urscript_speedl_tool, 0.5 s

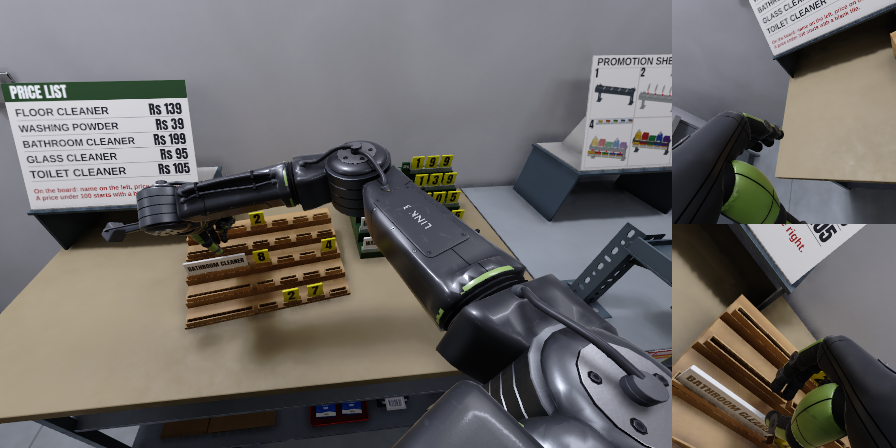R -264 435 445, 16 98 11, -25 -7 97, 17, tips 15 31 124, 24 62 125, 6 63 125, -10 41 66, -22 39 59. L -473 234 100, 0 100 0, 59 0 -81, 96, tips 15 12 123, 21 -106 124, 4 -106 125, -13 -107 122, -28 -104 102. Base. Head -36 40. Camera 569, 0 64 77, 100 0 0

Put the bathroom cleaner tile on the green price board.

speedl(in_tool([0.042, -0.015, 0.008, 0.00, 0.02, -0.02]), a=5) # right
rq_move(209) # right
set_thumb([0.000, 0.000, 0.000]) # right
set_index([0.000, 0.000, 0.000]) # right
set_middle([0.000, 0.000, 0.000]) # right
set_ring([0.000, 0.000, 0.000]) # right
set_little([0.000, 0.000, 0.000]) # right
speedl(in_tool([0.000, 0.000, 0.000, 0.00, 0.00, 0.00]), a=5) # left
rq_move(0) # left
set_thumb([0.000, 0.000, 0.000]) # left
set_index([0.000, 0.000, 0.000]) # left
set_middle([0.000, 0.000, 0.000]) # left
set_ring([0.000, 0.000, 0.000]) # left
set_little([0.000, 0.000, 0.000]) # left
set_base([0.000, 0.000, 0.000])
set_head([0.00, 0.00])
